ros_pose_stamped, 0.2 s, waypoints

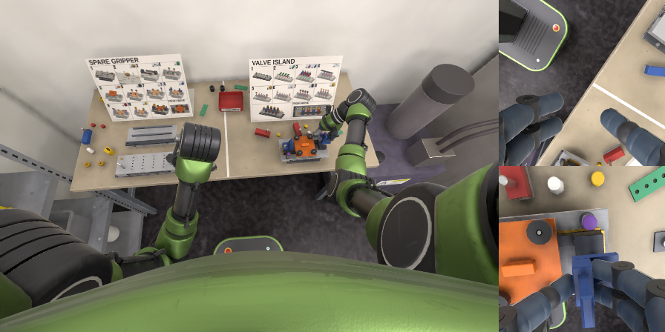R 559 -365 131, 0 -5 -100, 2 -100 5, 9, tips 0 -12 144, 12 14 146, -12 14 147. L 382 114 349, -1 0 -100, 89 46 0, 32, tips 0 25 146, 12 -24 146, -12 -24 147. Base. Head -4 67. Camera 93 -5 965, 39 -3 -92, -7 -100 0
right_pose: {position: {x: 0.5590, y: -0.3653, z: 0.1313}, orientation: {x: 1.000, y: 0.009, z: -0.002, w: 0.025}}
right_gripper: {position: 0.0093}
right_thumb: {thumb_x: 0.0000, thumb_y: -0.0124, thumb_z: 0.1443}
right_index: {index_x: 0.0115, index_y: 0.0143, index_z: 0.1462}
right_middle: {middle_x: -0.0115, middle_y: 0.0138, middle_z: 0.1468}
left_pose: {position: {x: 0.3821, y: 0.1137, z: 0.3485}, orientation: {x: -0.517, y: -0.856, z: 0.001, w: 0.003}}
left_gripper: {position: 0.0317}
left_thumb: {thumb_x: 0.0000, thumb_y: 0.0249, thumb_z: 0.1457}
left_index: {index_x: 0.0115, index_y: -0.0241, index_z: 0.1462}
left_middle: {middle_x: -0.0115, middle_y: -0.0236, middle_z: 0.1465}
base: {forward: 0.0000, left: 0.0000, turn_left: 0.000}
head: {pan: -0.072, tilt: 1.164}

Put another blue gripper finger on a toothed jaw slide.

right_pose: {position: {x: 0.5591, y: -0.3652, z: 0.1315}, orientation: {x: 1.000, y: 0.009, z: -0.001, w: 0.026}}
right_gripper: {position: 0.0000}
right_thumb: {thumb_x: 0.0000, thumb_y: 0.0157, thumb_z: 0.1283}
right_index: {index_x: 0.0115, index_y: -0.0107, index_z: 0.1342}
right_middle: {middle_x: -0.0115, middle_y: -0.0132, middle_z: 0.1337}
left_pose: {position: {x: 0.3819, y: 0.1136, z: 0.3485}, orientation: {x: -0.517, y: -0.856, z: 0.001, w: 0.003}}
left_gripper: {position: 0.0320}
left_thumb: {thumb_x: 0.0000, thumb_y: 0.0254, thumb_z: 0.1457}
left_index: {index_x: 0.0115, index_y: -0.0234, index_z: 0.1461}
left_middle: {middle_x: -0.0115, middle_y: -0.0239, middle_z: 0.1466}
base: {forward: 0.0002, left: 0.0001, turn_left: 0.000}
